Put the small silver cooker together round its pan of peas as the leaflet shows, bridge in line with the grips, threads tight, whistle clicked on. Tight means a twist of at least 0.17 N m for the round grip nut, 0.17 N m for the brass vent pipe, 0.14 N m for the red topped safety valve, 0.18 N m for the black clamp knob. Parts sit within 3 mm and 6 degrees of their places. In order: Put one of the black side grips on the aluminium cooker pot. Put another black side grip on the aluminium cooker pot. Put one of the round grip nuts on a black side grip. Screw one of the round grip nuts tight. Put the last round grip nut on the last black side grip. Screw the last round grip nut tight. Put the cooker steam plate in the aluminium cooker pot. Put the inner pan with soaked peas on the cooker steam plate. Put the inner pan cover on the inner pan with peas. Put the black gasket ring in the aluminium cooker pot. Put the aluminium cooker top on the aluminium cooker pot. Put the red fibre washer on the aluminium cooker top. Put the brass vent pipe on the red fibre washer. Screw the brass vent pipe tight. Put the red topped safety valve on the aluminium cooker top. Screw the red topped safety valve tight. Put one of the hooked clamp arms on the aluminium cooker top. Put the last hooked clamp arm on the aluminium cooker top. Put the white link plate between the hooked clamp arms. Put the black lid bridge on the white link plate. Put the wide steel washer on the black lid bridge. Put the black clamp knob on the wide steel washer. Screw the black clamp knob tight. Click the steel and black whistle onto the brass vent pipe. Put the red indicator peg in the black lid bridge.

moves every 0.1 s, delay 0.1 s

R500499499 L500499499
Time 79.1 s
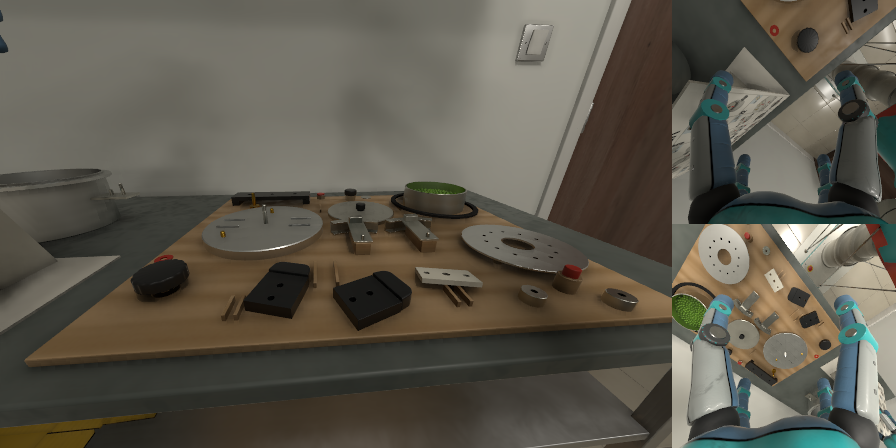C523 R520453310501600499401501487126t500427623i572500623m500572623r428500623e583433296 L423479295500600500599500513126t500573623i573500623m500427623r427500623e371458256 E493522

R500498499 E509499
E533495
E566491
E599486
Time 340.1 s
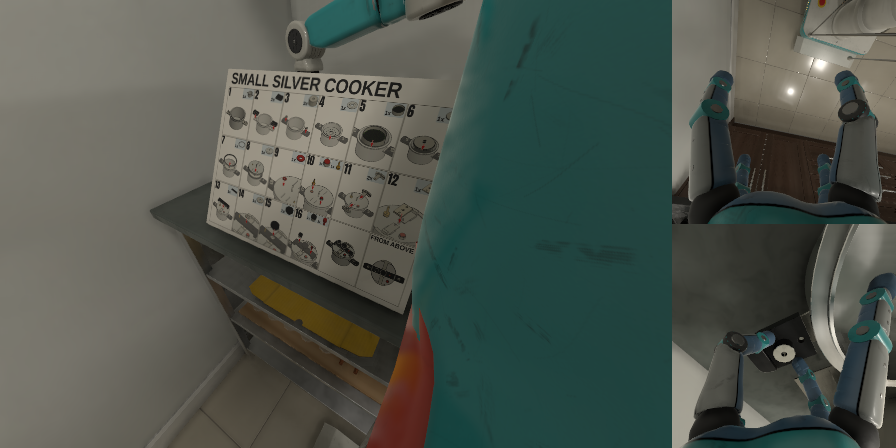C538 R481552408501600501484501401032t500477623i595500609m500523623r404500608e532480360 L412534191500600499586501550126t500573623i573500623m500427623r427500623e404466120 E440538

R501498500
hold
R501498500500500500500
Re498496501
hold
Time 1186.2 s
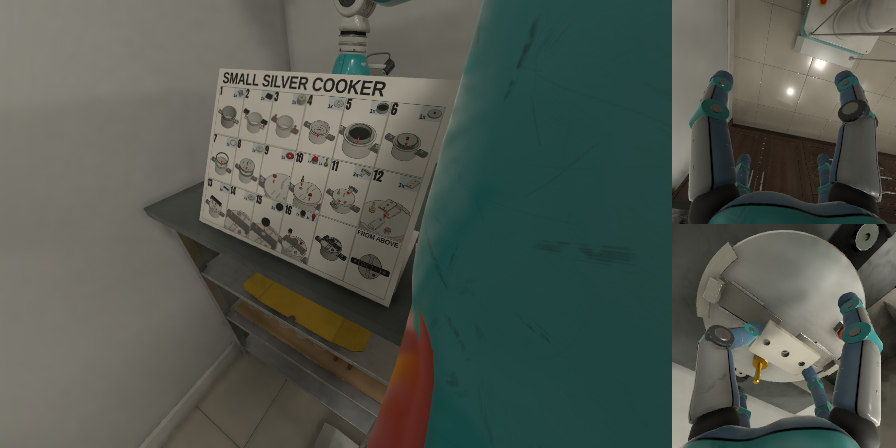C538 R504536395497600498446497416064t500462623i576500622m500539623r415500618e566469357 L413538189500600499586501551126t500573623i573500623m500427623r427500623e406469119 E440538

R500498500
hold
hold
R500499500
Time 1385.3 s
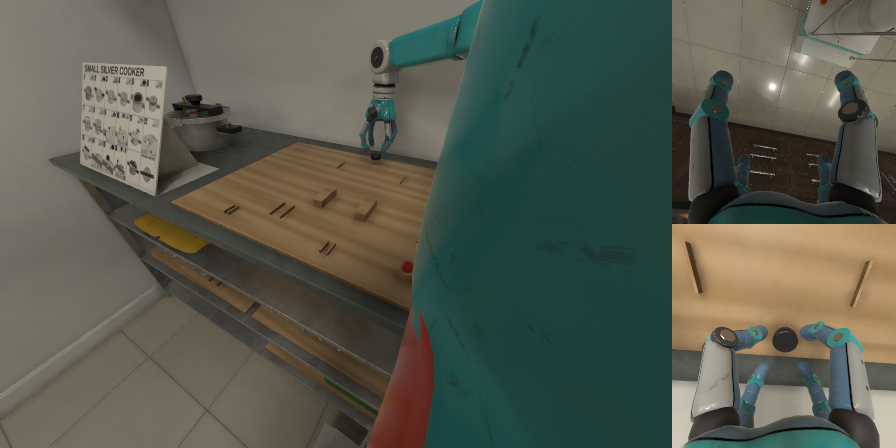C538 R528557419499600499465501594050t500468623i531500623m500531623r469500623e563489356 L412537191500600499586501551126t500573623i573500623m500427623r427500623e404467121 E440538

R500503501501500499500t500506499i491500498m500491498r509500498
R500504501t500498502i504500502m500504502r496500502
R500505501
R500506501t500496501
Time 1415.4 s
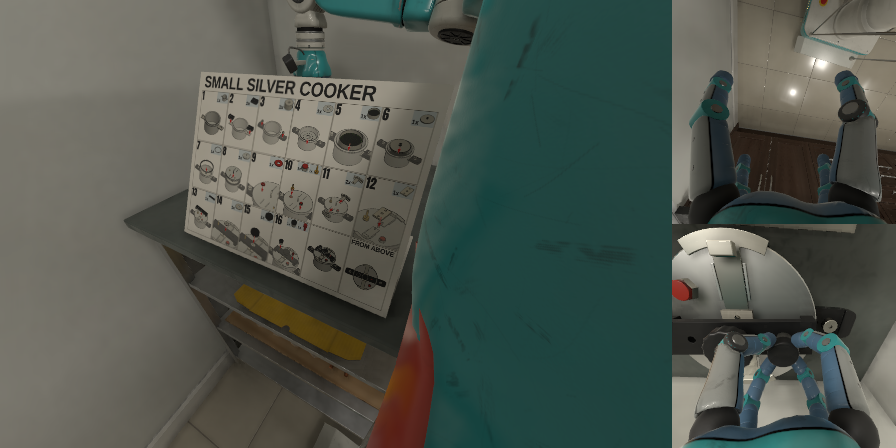C538 R486532400499600499463500593028t500479622i520500622m500520623r479500623e547486361 L414538192500600499586501551126t500573623i573500623m500427623r427500623e407468122 E440538

Rt499516492i484495492m493481491r523496488
R502499500t499516492i484495492m493481491r523496488
Rt499516492i484495492m493481491r523496488
Rt499516492i484495492m493481491r524496487
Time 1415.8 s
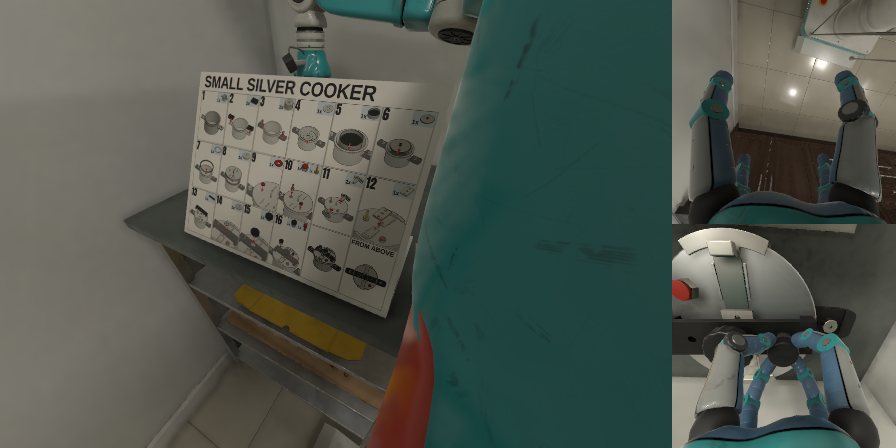C538 R486532400499600499463500593028t500479622i520500623m500520623r479500623e547486361 L414538192500600499586501551126t500573623i573500623m500427623r427500623e407468122 E440538

R502499499t499516492i484495492m493481491r524496487
R501499499t499516492i484495492m493481491r524496487
Rt499517491i484495492m493481491r524496487
Rt499516492i484495492m493481491r523496487
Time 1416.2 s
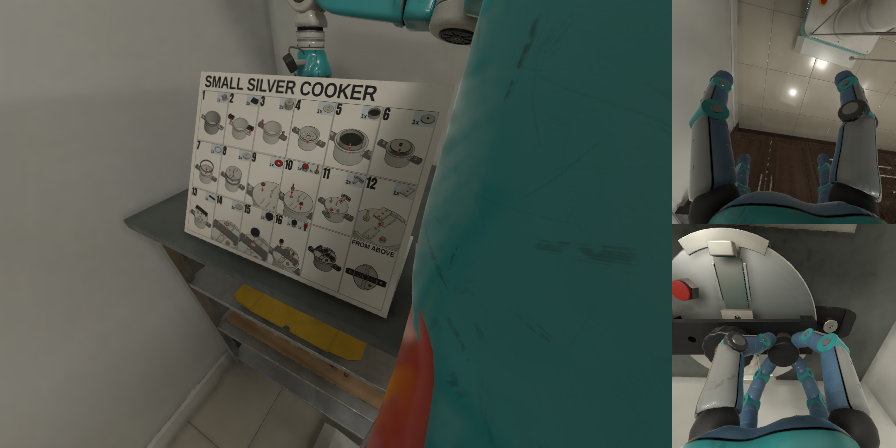C538 R486532400499600499463500593028t500479622i520500623m500520623r479500623e547486361 L414538192500600499586501551126t500573623i573500623m500427623r427500623e407468122 E440538

Rt499517491i484495492m493481490r523496487
Rt499516492i484495492m493481491r523496487
Rt499516492i484495492m493481491r523496488
Rt499516492i484495492m493481491r523496488
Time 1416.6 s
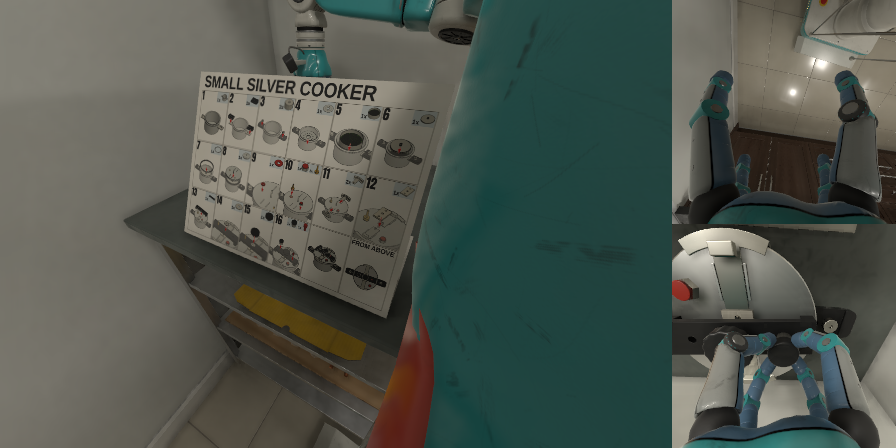C538 R486532400499600499463500593028t500479622i520500623m500520623r479500623e547486361 L414538192500600499586501551126t500573623i573500623m500427623r427500623e407468122 E440538

Rt499517492i484495492m493481491r523496488
Rt499517492i484495492m493481491r523496488
Rt499516492i484495492m493481491r523496488
Rt499516492i484495492m493480491r523496488
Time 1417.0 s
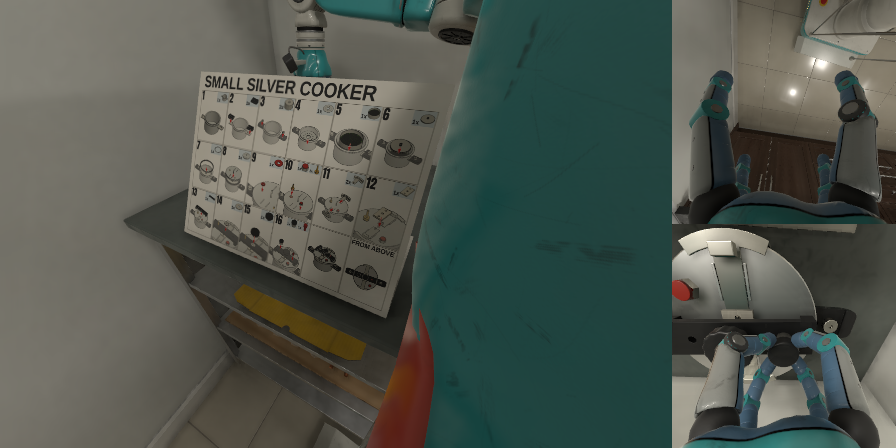C538 R486532400499600499463500593028t500479622i520500623m500520623r479500623e547486361 L414538192500600499586501551126t500573623i573500623m500427623r427500623e407468122 E440538

Rt499516492i484495492m493480491r523496488
Rt499516492i484495492m493480491r523496488
Rt499516491i484495492m493480490r523496487
Rt499516491i484495492m493480490r523496487
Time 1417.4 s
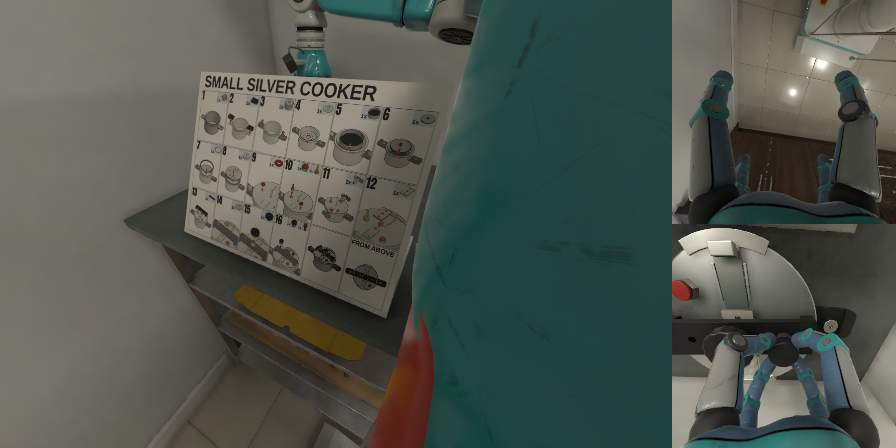C538 R486532400499600499463500593028t500479622i520500623m500520623r479500623e547486361 L414538192500600499586501551126t500573623i573500623m500427623r427500623e407468122 E440538

Rt499516492i484495492m493480490r523496488
Rt499516492i484495492m493480490r523496488
Rt499516492i484495492m493480490r523496488
Rt499516492i484496492m493480490r523496488
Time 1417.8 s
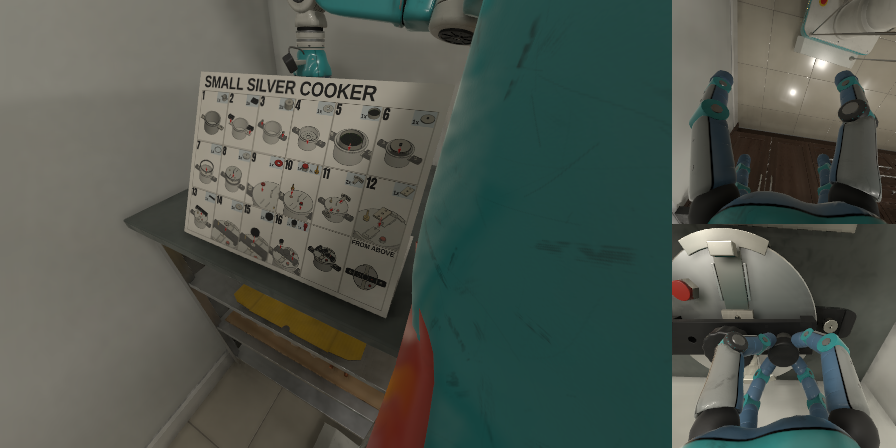C538 R486532400499600499463500593028t500480622i520500623m500520623r479500623e547486361 L414538192500600499586501551126t500573623i573500623m500427623r427500623e407468122 E440538

Rt499516492i484496492m493480490r523496488
Rt499516492i484496492m493480490r523496488
Rt499516492i484496492m493480490r523496488
R500498499t499516492i484496492m493480490r523496488
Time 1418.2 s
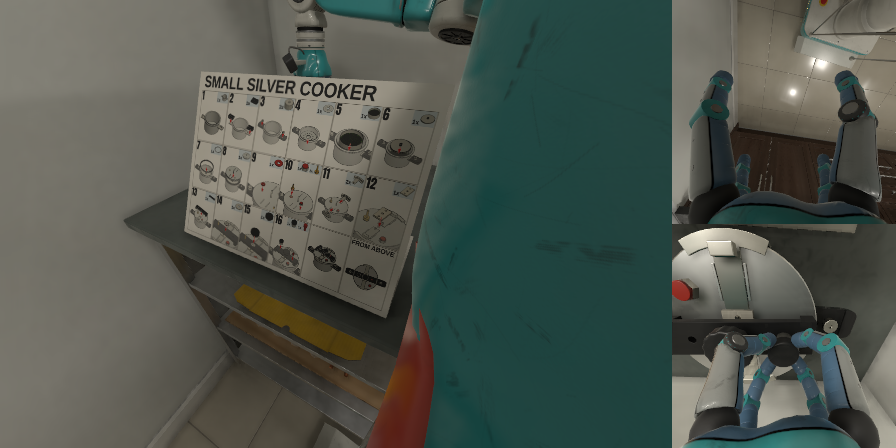C538 R486532400499600499463500593028t500480622i520500623m500520623r479500623e547486361 L414538192500600499586501551126t500573623i573500623m500427623r427500623e407468122 E440538

Rt499516492i484496492m493480490r523496488
Rt499516492i484496492m493480490r523496488
R500497500t499516492i484496492m493480490r523496488
Rt499516492i484496492m493480490r523496488
